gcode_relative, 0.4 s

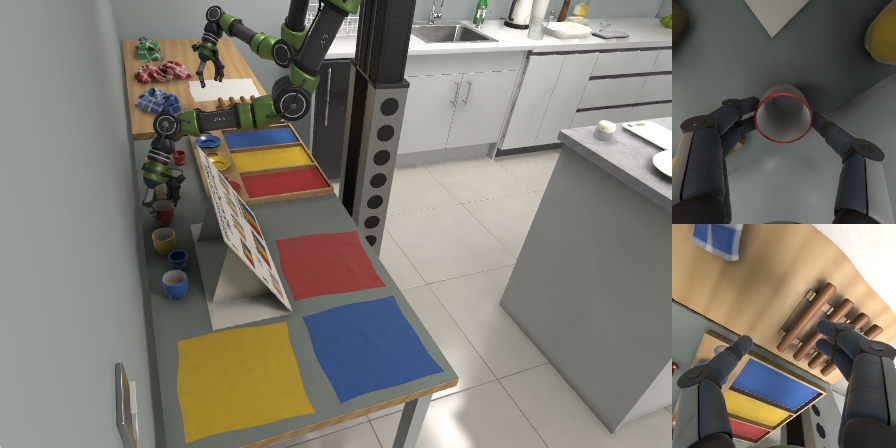R 402 -475 963, -1 0 -100, -71 -70 0, 70, tips 0 -44 146, 12 43 147, -12 43 147. L 603 230 855, 0 0 -100, 65 76 0, 51, tips 0 35 145, 12 -34 146, -12 -33 146. Base. Camera 504 1455 1685, -27 -76 -60, -96 28 8

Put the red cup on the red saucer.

T1 G91 G1 X0.0 Y0.0 Z0.0 A0.0 B0.0 C0.0 S69.7
T2 G91 G1 X-0.6 Y-1.0 Z33.3 A0.0 B0.0 C0.0 S36.2
